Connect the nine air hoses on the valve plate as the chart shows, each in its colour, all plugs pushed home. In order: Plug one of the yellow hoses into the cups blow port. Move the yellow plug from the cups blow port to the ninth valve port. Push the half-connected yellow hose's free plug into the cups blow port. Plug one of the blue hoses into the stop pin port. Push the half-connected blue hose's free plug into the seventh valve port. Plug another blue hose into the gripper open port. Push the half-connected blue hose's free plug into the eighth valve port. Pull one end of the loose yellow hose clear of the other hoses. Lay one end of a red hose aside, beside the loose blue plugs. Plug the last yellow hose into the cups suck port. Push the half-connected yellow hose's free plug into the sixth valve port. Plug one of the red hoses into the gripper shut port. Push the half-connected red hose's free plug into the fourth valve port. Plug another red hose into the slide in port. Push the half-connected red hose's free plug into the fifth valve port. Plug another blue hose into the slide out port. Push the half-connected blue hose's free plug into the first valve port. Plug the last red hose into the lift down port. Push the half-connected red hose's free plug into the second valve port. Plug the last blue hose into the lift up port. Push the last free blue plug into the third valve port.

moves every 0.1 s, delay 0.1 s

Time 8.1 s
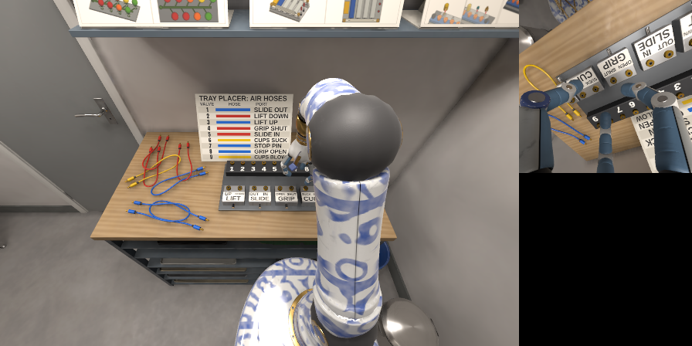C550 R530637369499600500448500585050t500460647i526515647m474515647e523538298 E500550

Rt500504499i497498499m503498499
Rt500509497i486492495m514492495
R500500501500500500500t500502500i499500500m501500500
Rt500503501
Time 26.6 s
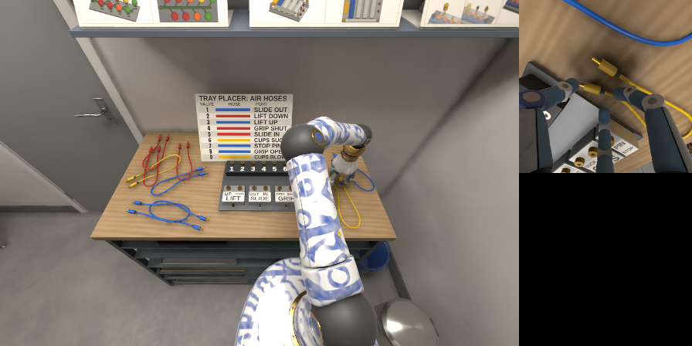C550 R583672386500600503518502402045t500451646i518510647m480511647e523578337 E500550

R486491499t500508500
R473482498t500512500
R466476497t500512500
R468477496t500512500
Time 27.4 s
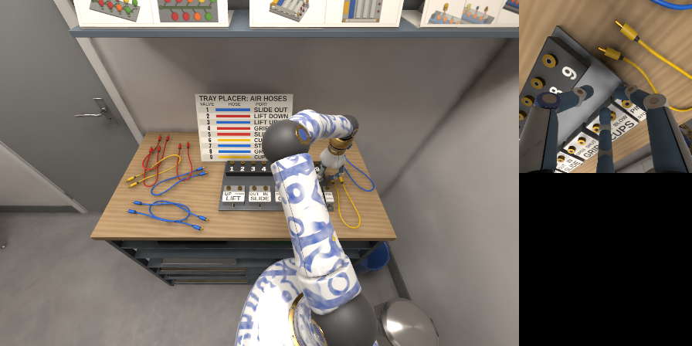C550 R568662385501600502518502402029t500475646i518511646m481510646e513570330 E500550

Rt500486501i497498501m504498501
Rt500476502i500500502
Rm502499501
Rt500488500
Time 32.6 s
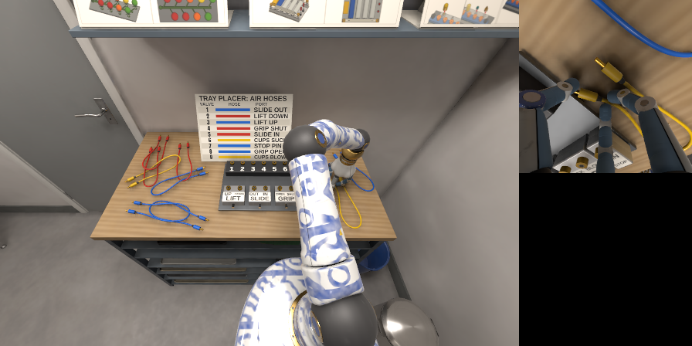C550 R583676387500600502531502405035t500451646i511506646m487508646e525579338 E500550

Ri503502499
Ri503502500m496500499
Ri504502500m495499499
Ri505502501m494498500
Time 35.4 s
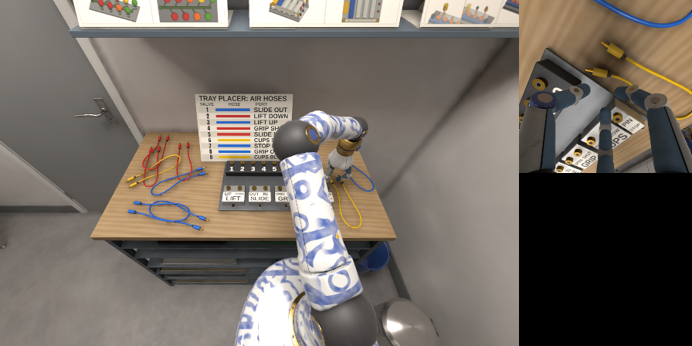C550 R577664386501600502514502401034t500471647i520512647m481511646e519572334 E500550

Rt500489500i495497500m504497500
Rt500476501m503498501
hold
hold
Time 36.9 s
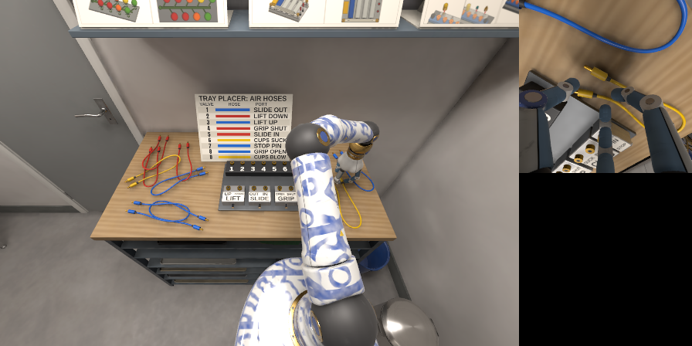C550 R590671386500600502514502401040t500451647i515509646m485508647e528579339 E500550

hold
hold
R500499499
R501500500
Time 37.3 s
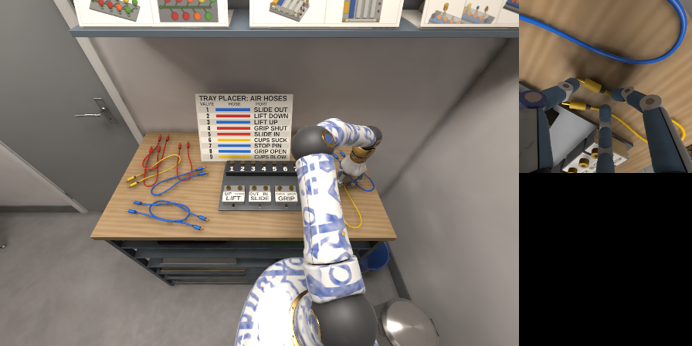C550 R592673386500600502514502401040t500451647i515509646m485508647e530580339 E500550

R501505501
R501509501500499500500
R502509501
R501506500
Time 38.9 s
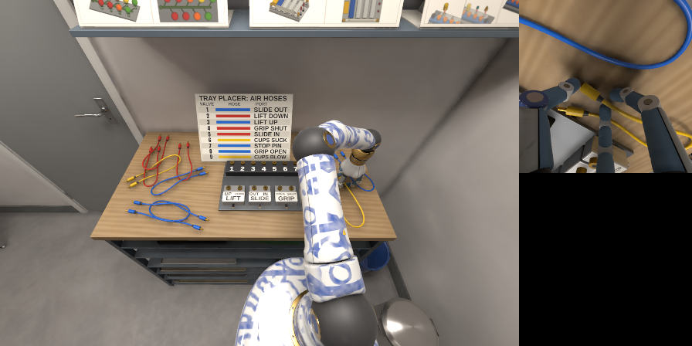C550 R592676386500600503515503401036t500451647i513507647m487507647e531581340 E500550

Ri497498500m503499500
Rt500499498i497498500m503499500
Rt500502499i497498500m503498500
Rt500505501i497498500m503498500
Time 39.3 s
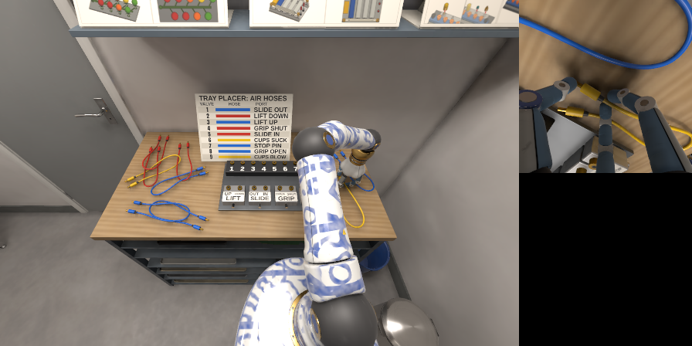C550 R592676386500600502515502401033t500448645i510506647m490506647e531582340 E500550

Rm503498500
Rt500503502
Rt500503502i497499499
Rt500503502
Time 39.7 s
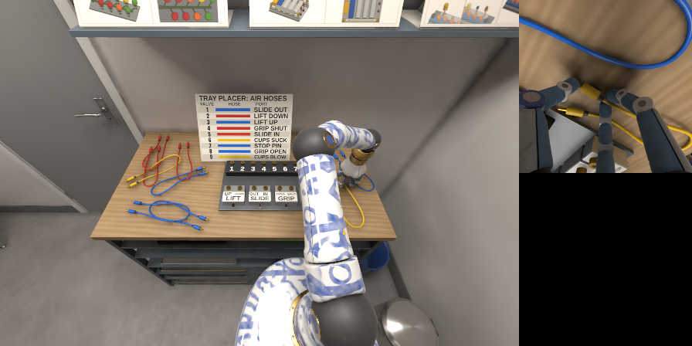C550 R592676386500600503515503401031t500451647i510505648m491505648e531581340 E500550

hold
Rt500503500
Rt500502498
Rt500498498
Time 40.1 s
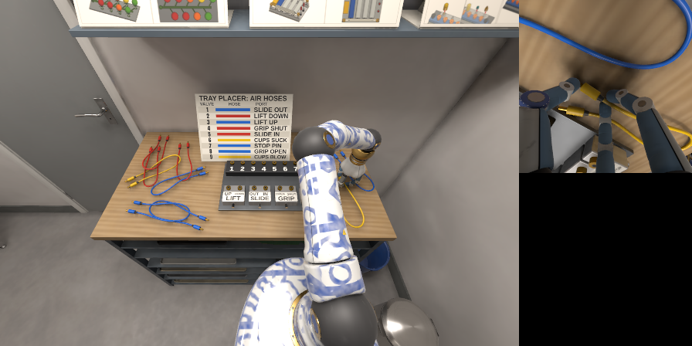C550 R592676386500600503515503401030t500452648i509505647m491505648e531581340 E500550

Rt500497498i503502500m497502500
Rt500497498
hold
Rt500501500i503502500m497502500
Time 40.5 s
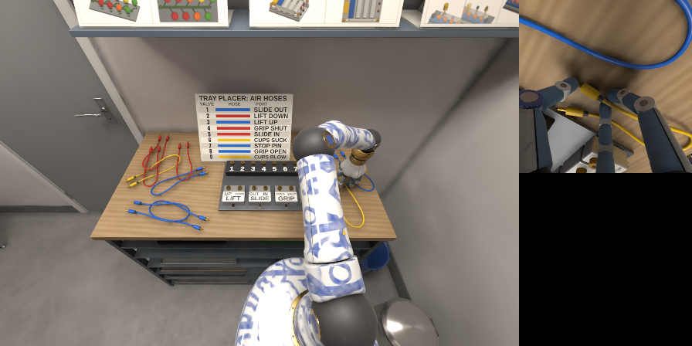C550 R592676386500600502515502401035t500449645i512506647m489506648e531582340 E500550

Rt500503501i503502500m497502500
Rt500504502i503502500m497502500
Rt500503501i503502500m497502500
Ri503502500m497502500
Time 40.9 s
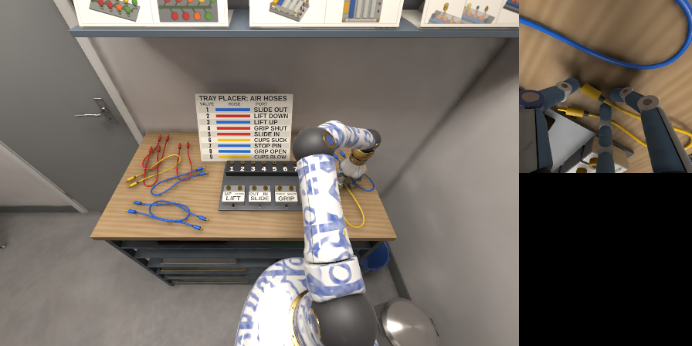C550 R592676386500600502515502401039t500452646i515508647m486508648e531582340 E500550

Ri503502500m497502500
Ri503502499m497502499
hold
hold
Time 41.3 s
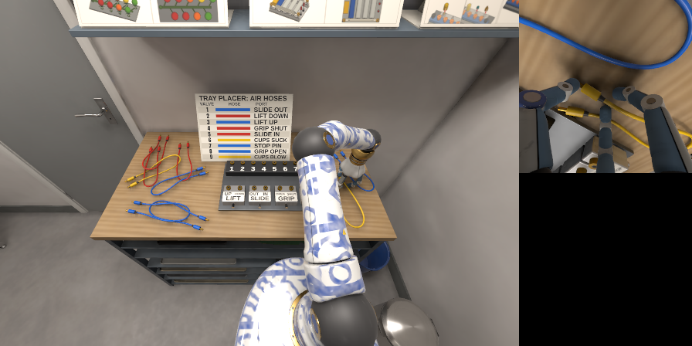C550 R592676386500600503515502401043t500452646i518510646m482510647e531582340 E500550

hold
R501490500
R501481500
R500485500t500501500
R500494500
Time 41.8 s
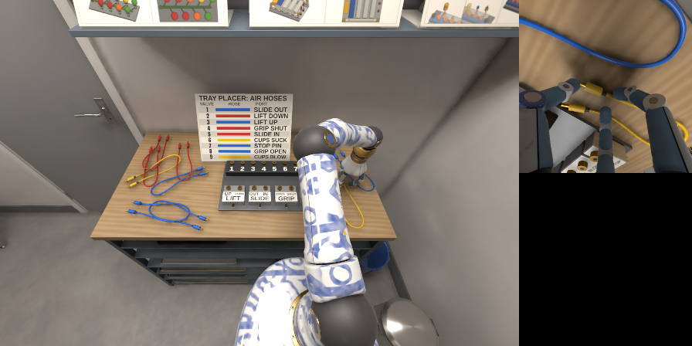C550 R592672386500600503515502401044t500453646i518511646m482511647e530579339 E500550

hold
hold
R500487500
R499476500
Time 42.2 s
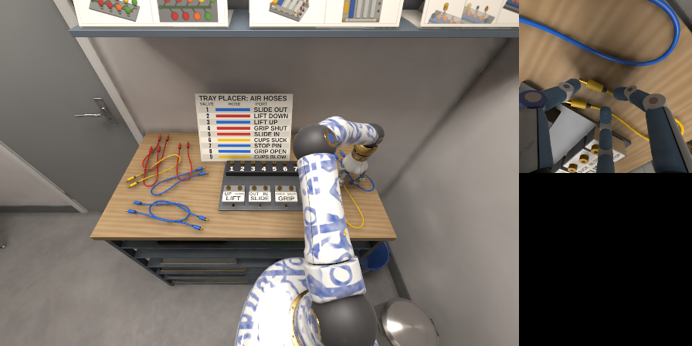C550 R592671386500600502515502401043t500453646i518511646m482511647e530578339 E500550

R499480499
hold
hold
hold
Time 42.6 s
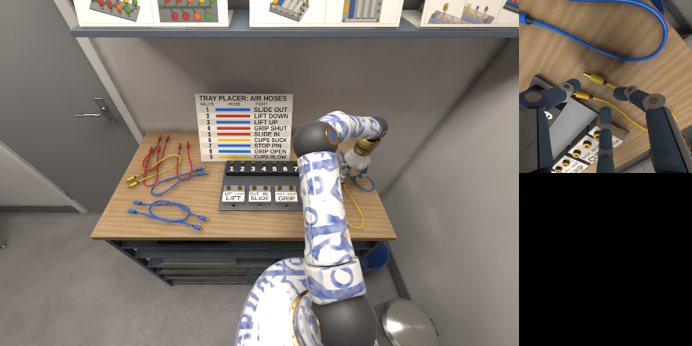C550 R592664386501600502515502401043t500453646i518511646m482511647e530575337 E500550

R487498498500498500500t500503500i502501500m498501500
R474496496500495500500t500508500
R467493495500494500500t500512500
R470492495500495500500t500512500e476490490
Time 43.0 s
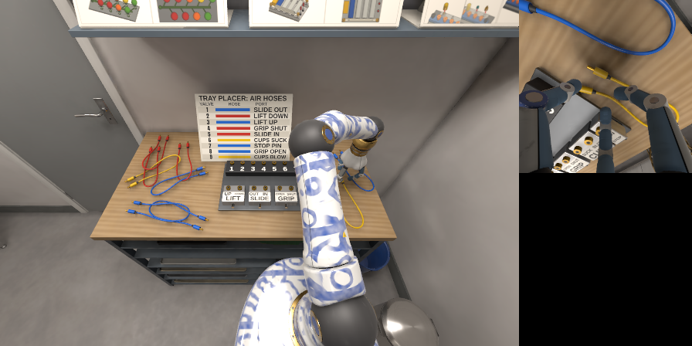C550 R585663385501600503519502402042t500458646i520511646m481511647e524572334 E500550

R481495497500497500500t500512500e484495494
Rt500512500
R500500500t500503499i495497498m505497498
Rt500512495i482490491m518490491
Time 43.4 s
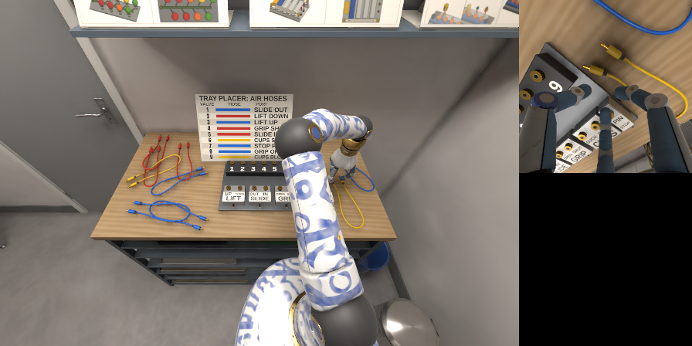C550 R579662384501600503523503403033t500473647i520512646m480512647e520570333 E500550

Rt500487500i495497500m504497500
Rt500477501i500500502m500500502
hold
hold
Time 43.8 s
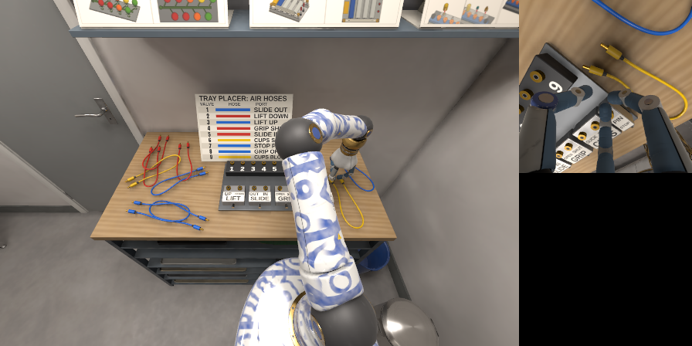C550 R579662384500600503523502403032t500459646i513508645m487508645e520570333 E500550

Rt500496500
hold
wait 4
R518506501500501500500
R535514502500502500500
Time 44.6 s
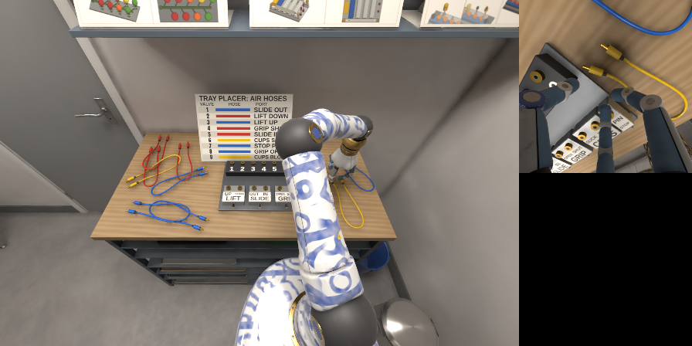C550 R579662384500600503523502403039t500451646i515509646m485509646e522571334 E500550

R536527502500502500500
R525534500
R512524499
R505509500
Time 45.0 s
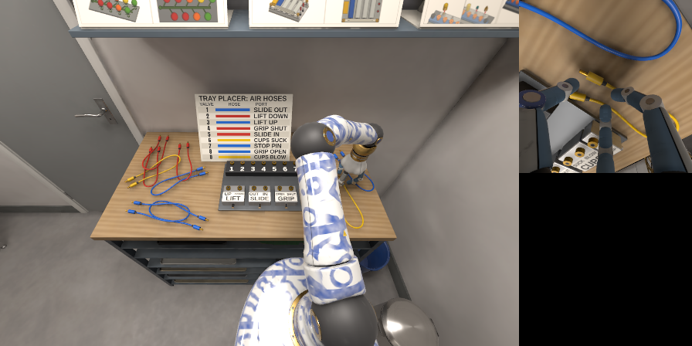C550 R592673385500600502521502402039t500451646i515509646m485509646e531579339 E500550

hold
hold
hold
R500503502
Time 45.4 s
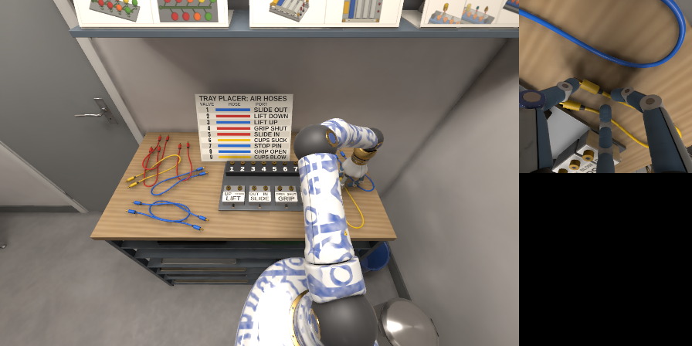C550 R593674385501600502521502402039t500451646i515509646m485509646e531579339 E500550

R501506504500499500500
R501506503
R501505501500499500500
hold
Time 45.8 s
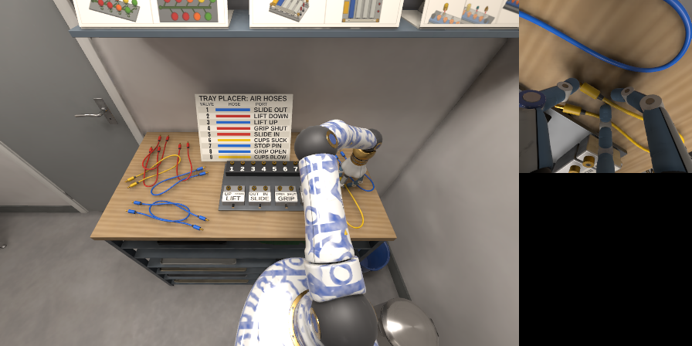C550 R593676386501600502522502402040t500451646i515509646m485509646e532581340 E500550

hold
Rt500501501
hold
Rt500502501
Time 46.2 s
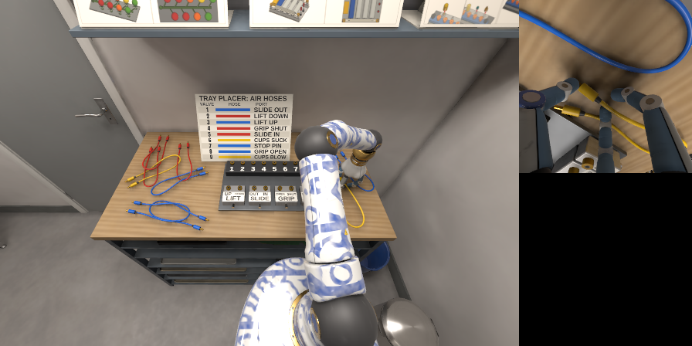C550 R593676386501600503522503402039t500451647i515509646m485509646e532581340 E500550

hold
Rt500502500
hold
Rt500502499i497498500m503498500
hold
Rt500501498
Rt500499499i497498500m503498500
Rt500498499i497498500m503498500
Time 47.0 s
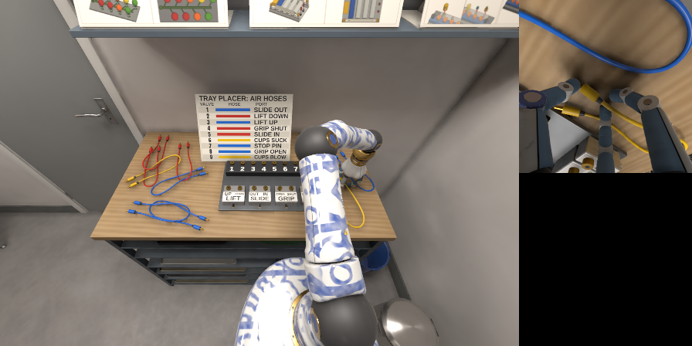C550 R593677386501600503522503402034t500453646i512507646m488507646e532581340 E500550

Rt500497501i497498500m503498500
Rt500498502i497498500m503498500
Rt500501502i497498500m503498500
Rt500503502
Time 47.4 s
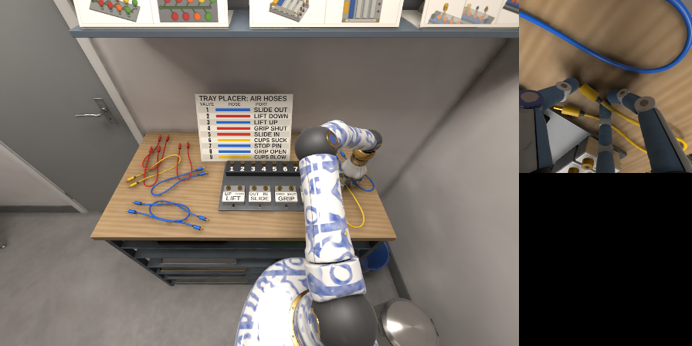C550 R593677386501600503522502402031t500450647i509505646m491505647e532581340 E500550

Rt500504502
Rt500504501
Rt500503499
Rt500501498
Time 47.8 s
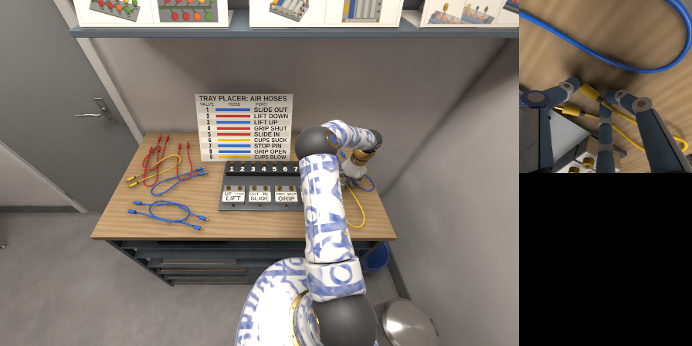C550 R593676386501600503522503402028t500452648i508504646m492505647e532581340 E500550

R500500500501499500500t500499497
R500499498508496503500t500498497
R500498497517493506500
R501497495522494507500t500499500
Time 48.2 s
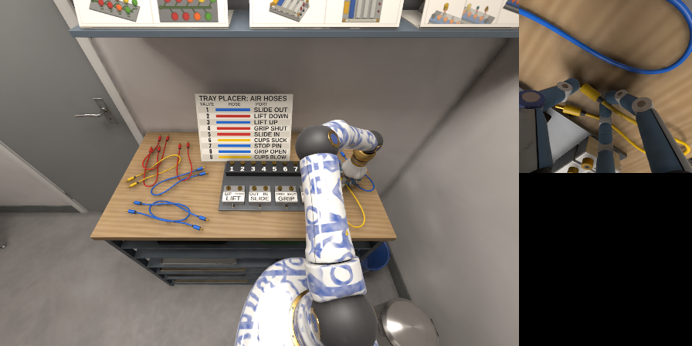C550 R593676386497599511526511404028t500451645i508504646m492504647e535575337 E500550

R502497495523496506500t500501502
R501498496524498506500t500501502e529479485
R501499496524500507500
R501500495524500508500
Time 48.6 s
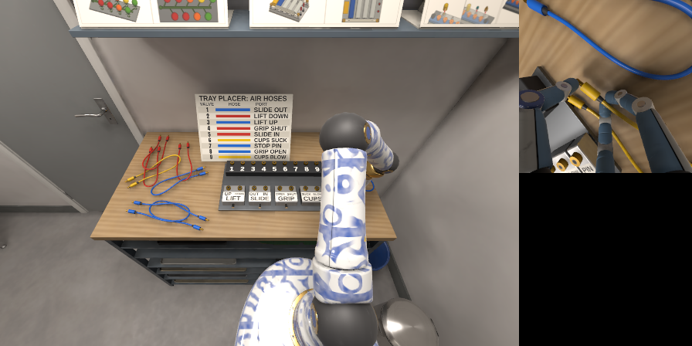C550 R593676385487589543528545415028t500451646i508504646m492504647e547565331 E500550

R502501495524500508500
R502501496525500508500
R502501497523500507500
R502500498515500505500
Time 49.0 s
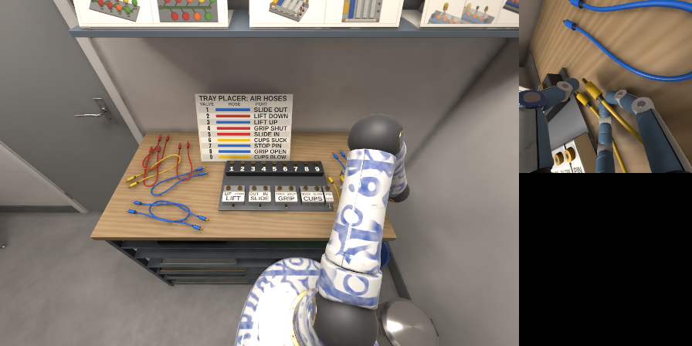C550 R593676384479568570521573435028t500451646i508504646m492504647e561568330 E500550

hold
hold
R499500500501500500500
hold
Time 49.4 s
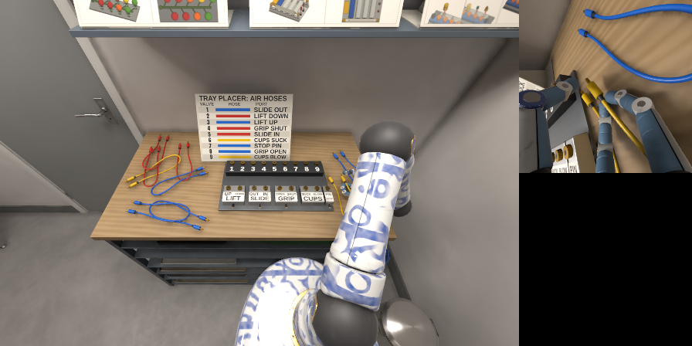C550 R594676384477561576519579442028t500451646i508504646m492504647e563570330 E500550

R500500499
Rt500511500
Rt500505502
Rt500504503
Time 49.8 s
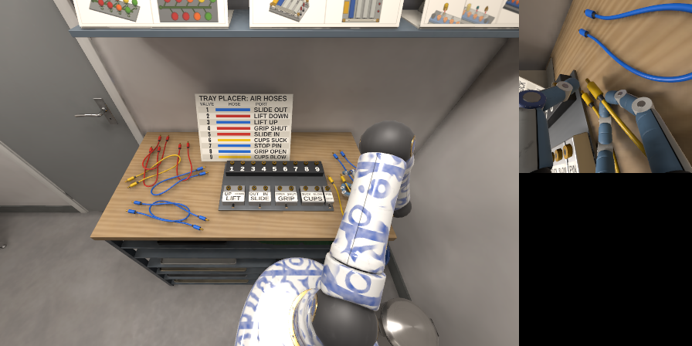C550 R593676384478560577519580443025t500456647i508504646m492504647e563570330 E500550

Rt500504502
Rt500505502
Rt500507501
Rt500507501
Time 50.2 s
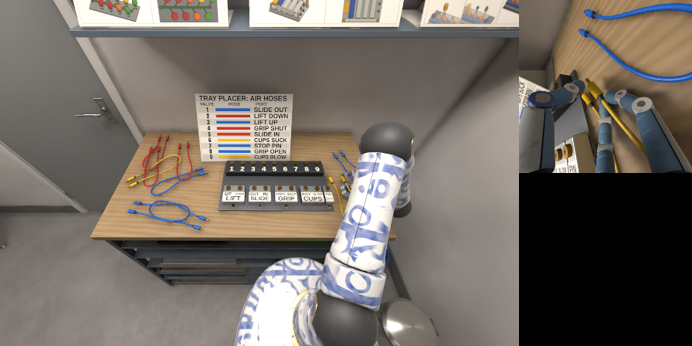C550 R593676384478560577519580443022t500461650i508504646m492504647e563570330 E500550

Rt500508500
Rt500509500
Rt500509499
Rt500510499
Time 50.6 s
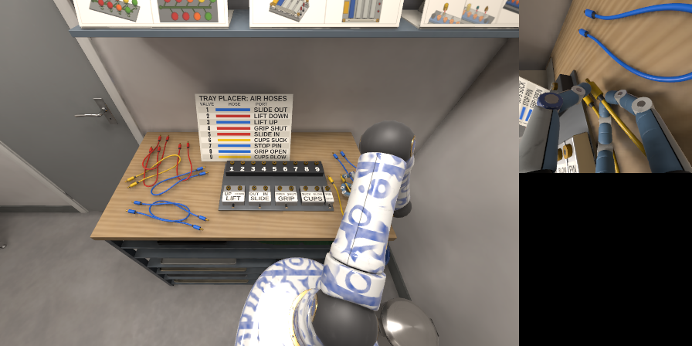C550 R593676384478560577519580443015t500471650i508504646m492504647e563570330 E500550

Rt500510499
Rt500510498i499500500m501500499
R500499501499500500500t500510498i498500500m502500499
R499491502493500498500t500510498m503499499e485488498
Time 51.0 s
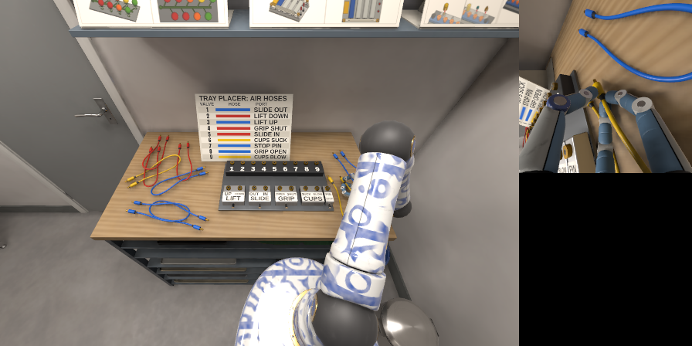C550 R593676384478560576519580443008t500481649i508505647m492505647e563570330 E500550

R498481504485499496500t500510498i497499500e472476493
R497476506481500494500t500511497i496497499m504496498
R497477506480500494500t500512495i496496498m505495497
R497478506480500494500t500513494i496494497m505492496
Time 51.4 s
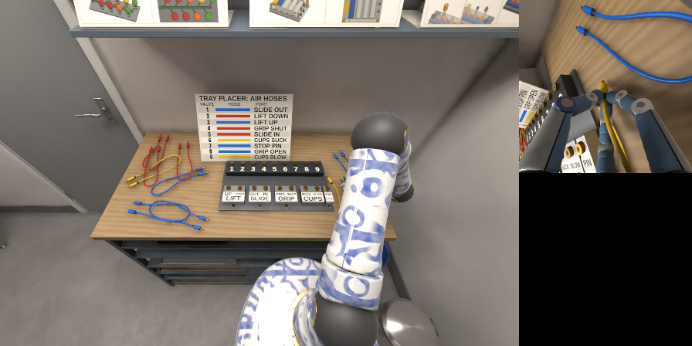C550 R593669385481576562523565428004t500489648i507506648m492506648e552560326 E500550

R498479506480500494500
R498479507480500493500
R499480507481500493500
R500487504487500495500
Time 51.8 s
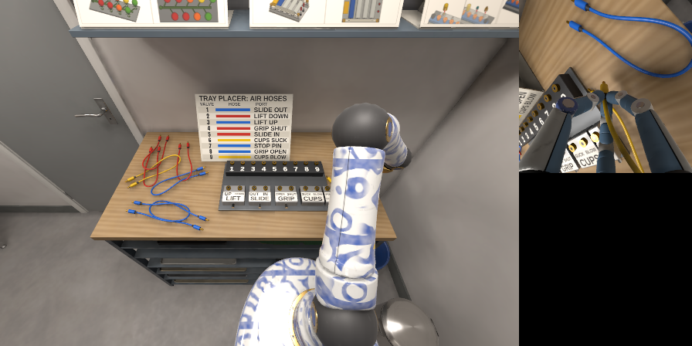C550 R592660387488591539528540413004t500490648i507506648m493506647e541558326 E500550

Rt500501497i500497498m501496498
Rt500500497i501497498m501495497
Rt500500497i502496498m502493497
R499500500499500500500t500504497i500495498m503492497
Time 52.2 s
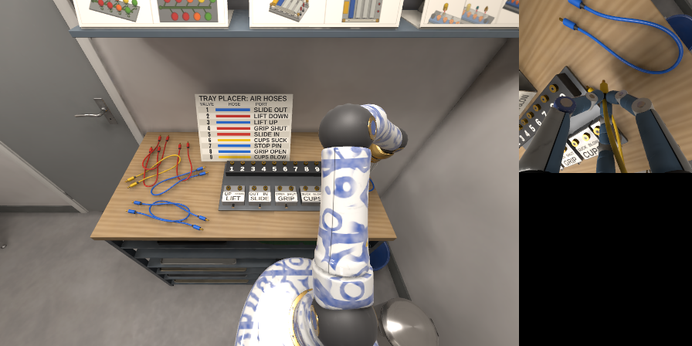C550 R592658387491595531529533410005t500487647i508504647m492505647e539559327 E500550

Rt500508497i498496498
Rt500509498i496498499m505494497
R500494500498499500500
R499478499490494499500
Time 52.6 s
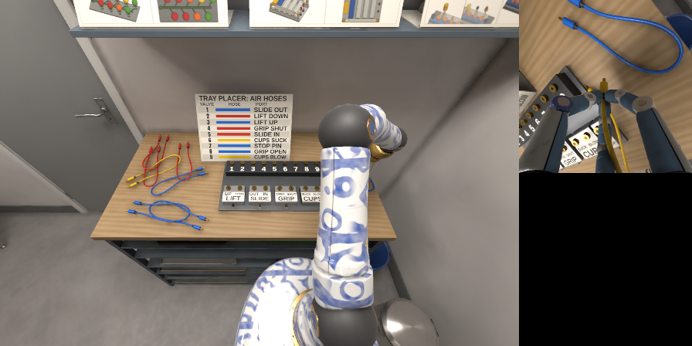C550 R592658387491595530529532410005t500487647i509503646m492504647e539559327 E500550

R497463497482489497500e491506505
R497455496479488497500e494509507
R497454494478487498500
R498455493479486499500
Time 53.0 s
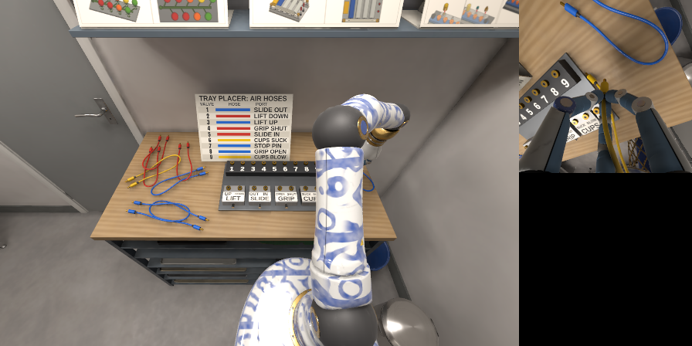C550 R591642386492599506543509410004t500488647i509504647m492504647e537562329 E500550

R496458492481484499500
R491465489485481499500
R487473485489478500500
R484479484494476500500
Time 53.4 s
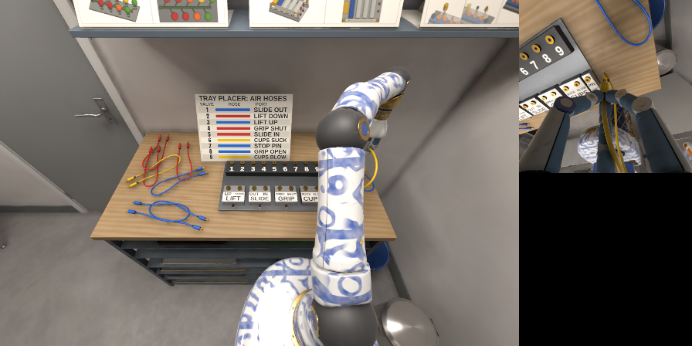C550 R588627382496598481564488424004t500488647i509504647m492504647e538562329 E500550

R483484484497475500500
R482487483498475500500
R482489483499475500500
R481489483499475500500
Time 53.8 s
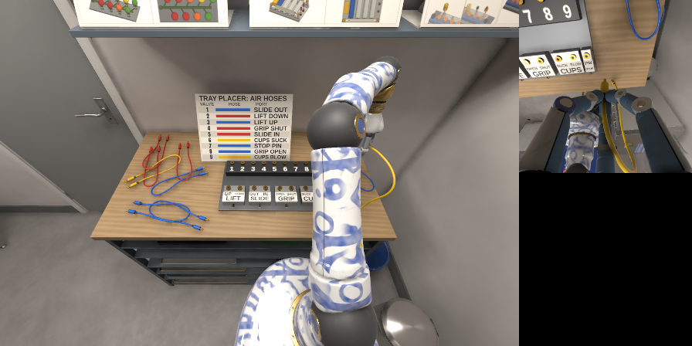C550 R581620375504597477587485452004t500488647i509504647m492504647e530553321 E500550

R480488483499476500500e481480475
R481488482498476499500
R483489483498477499500
R487490487498481500500
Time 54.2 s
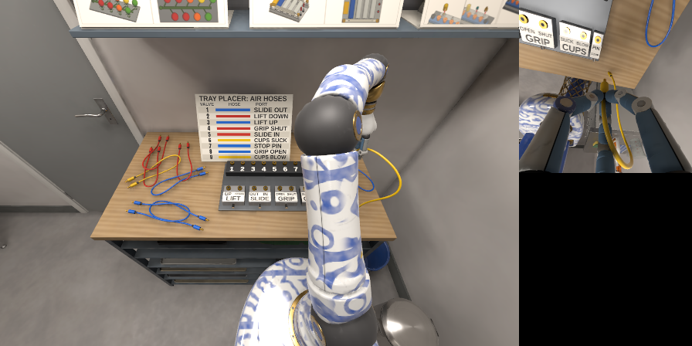C550 R573616369513597479598484486004t500488647i509504647m492504647e523545309 E500550

R491493492498487500500
R495497497
hold
R500499500499500500500
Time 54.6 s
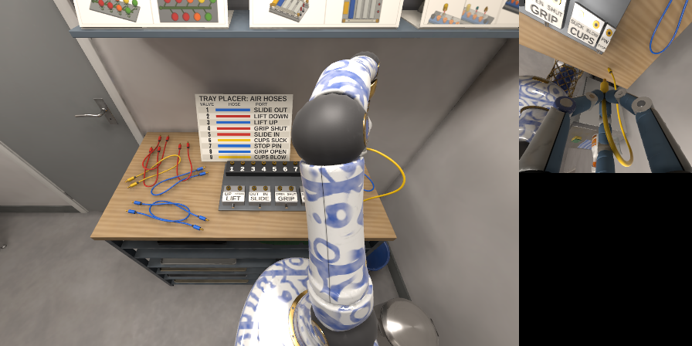C550 R570613366516597480599484501004t500488647i509504647m492504647e522542305 E500550

hold
hold
R482507492
R465516484
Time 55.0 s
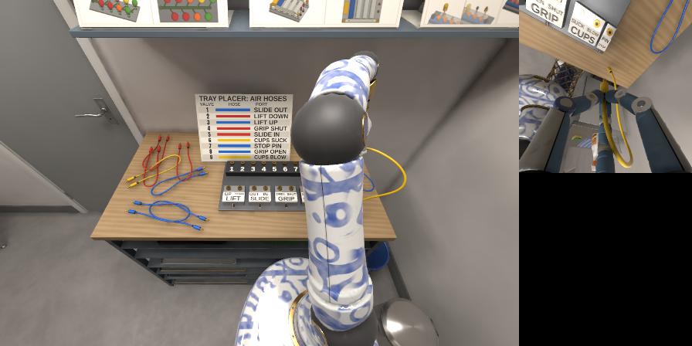C550 R569614365516596479599484501004t500488647i509504647m492504647e521542304 E500550

R462528483
R471539490
R484548502
R495550512
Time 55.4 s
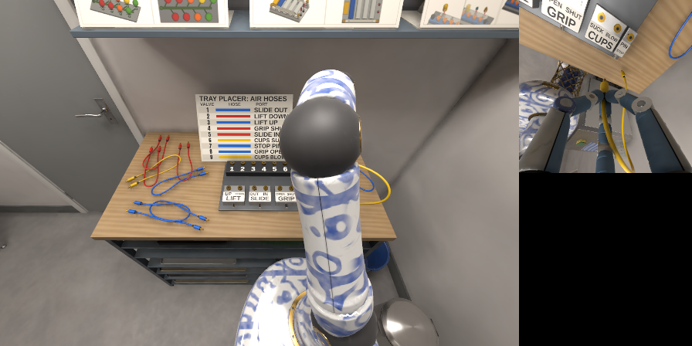C550 R555627360517596479599483502004t500488647i509504647m492504647e516542302 E500550

R505544525
R510534535
R510523534
R508514526
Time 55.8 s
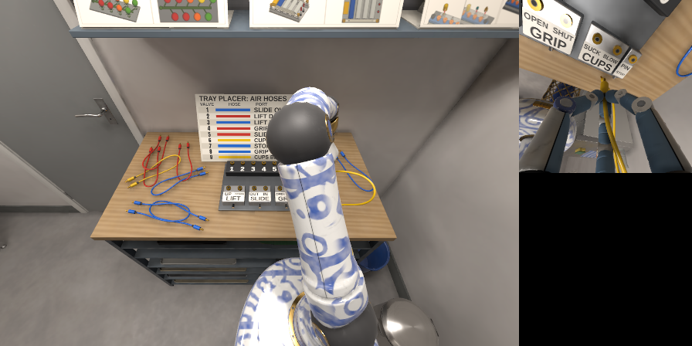C550 R557645371517596478599483501004t500488647i509504647m492504647e515553317 E500550

R505506514
Rt500504498i497501499m502500499
R501499501t500505498i495501499m503500499
Rt500507497i494501499m504499498
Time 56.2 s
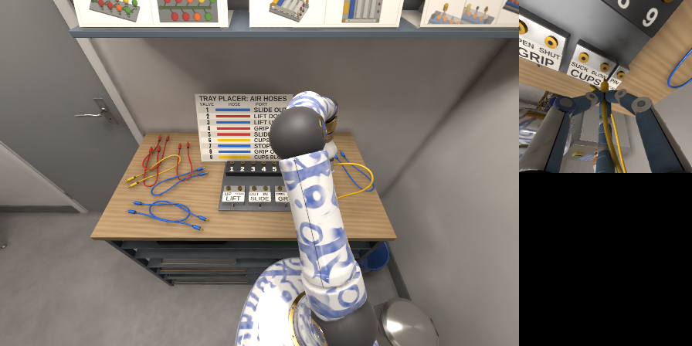C550 R559647376516596479599484502005t500488647i509504647m492505647e516556320 E500550

R501499500501500500500t500509496i493500498m506497497
R500500500t500509496i492498497m507494496
R500501500t500508496i492496495m507492495
R501509501501500502500
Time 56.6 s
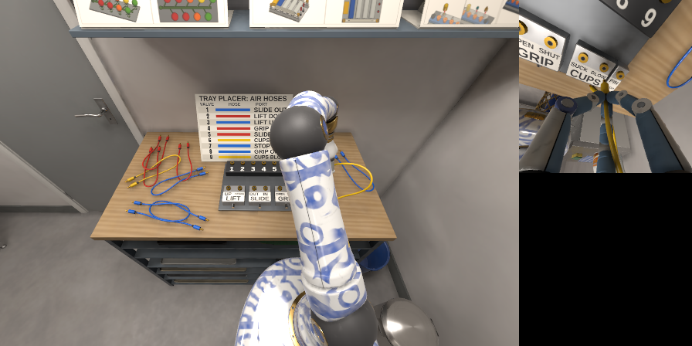C550 R559647377516597480599484501004t500491647i508506648m492507648e516556320 E500550

R502515501502500503500
R502511500502500502500
R500504500
hold
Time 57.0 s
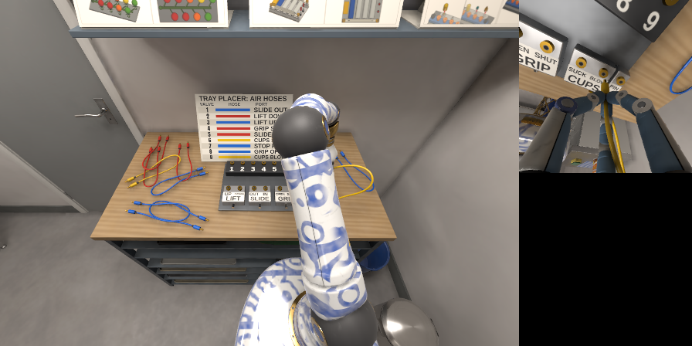C550 R559652377514597482599486501004t500491647i508506647m492507648e517556321 E500550

hold
hold
hold
hold
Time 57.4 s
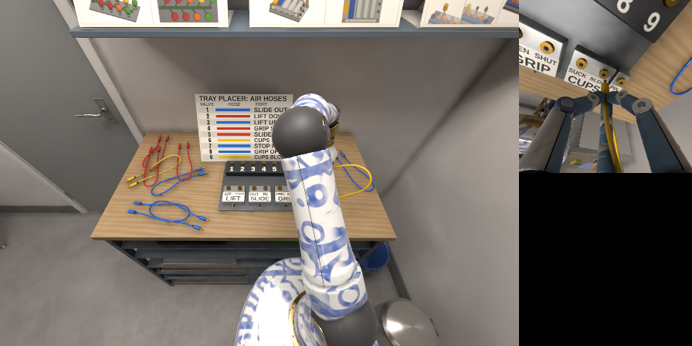C550 R559652377514597482599486501004t500491647i508506647m492507648e517556321 E500550

R497502504
R495505507
R496504505
hold
